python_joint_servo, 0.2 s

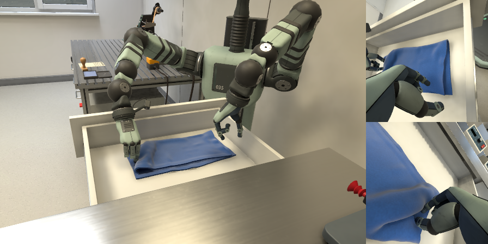R joints 121 27 43 74 23 -28 -69, 632 -155 781, 0 0 -100, 71 71 0, 4, tips 13 27 104, 13 50 105, 5 37 63, -8 34 56. L joints 148 5 22 94 1 -52 -71, 482 94 844, -4 37 -93, -7 93 37, 26, tips 13 -13 105, 13 -66 106, 5 -36 63, -8 -34 56. Torso joints 508. Camera 1155 200 1221, -83 -32 -45, -38 92 4
right.servo_j([2.105, 0.476, 0.751, 1.300, 0.405, -0.482, -1.204])
right.gripper.move(0.004)
right.move_thumb(0.013, 0.027, 0.104)
right.move_index(0.013, 0.050, 0.105)
right.move_middle(0.005, 0.037, 0.063)
right.move_ring(-0.008, 0.034, 0.056)
left.servo_j([2.579, 0.082, 0.380, 1.636, 0.022, -0.916, -1.234])
left.gripper.move(0.026)
left.move_thumb(0.013, -0.013, 0.105)
left.move_index(0.013, -0.066, 0.106)
left.move_middle(0.005, -0.036, 0.063)
left.move_ring(-0.008, -0.034, 0.056)
torso.move(0.508)

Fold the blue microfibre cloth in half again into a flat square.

right.servo_j([2.095, 0.471, 0.745, 1.273, 0.400, -0.498, -1.212])
right.gripper.move(0.000)
right.move_thumb(0.013, 0.037, 0.101)
right.move_index(0.015, 0.040, 0.101)
right.move_middle(0.005, 0.037, 0.060)
right.move_ring(-0.008, 0.034, 0.054)
left.move_index(0.013, -0.066, 0.105)
left.move_middle(0.005, -0.037, 0.063)
